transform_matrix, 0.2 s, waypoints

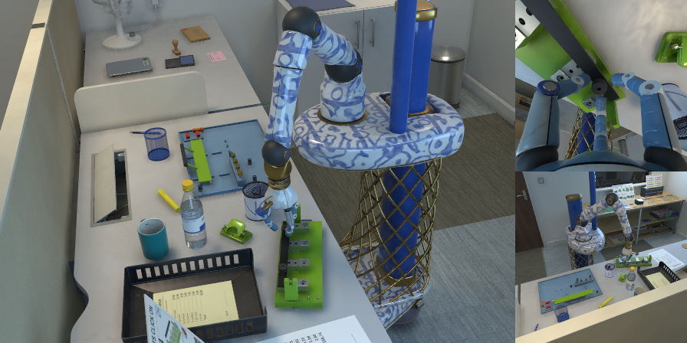R 337 303 73, -5 -2 -100, 15 -99 2, 37, tips 0 -27 146, 23 13 147, -23 13 147. Base. Camera 635 1588 1106, -15 -83 -54, -97 22 -6
matrix: 0.987 0.154 -0.055 0.337 0.153 -0.988 -0.025 0.303 -0.058 0.016 -0.998 0.073; gripper: 0.037; thumb: 0.000 -0.027 0.146; index: 0.023 0.013 0.147; middle: -0.023 0.013 0.147
base: 0.000 0.000 0.000

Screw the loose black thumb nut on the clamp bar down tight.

matrix: 0.804 0.593 -0.039 0.338 0.592 -0.805 -0.035 0.305 -0.053 0.005 -0.999 0.073
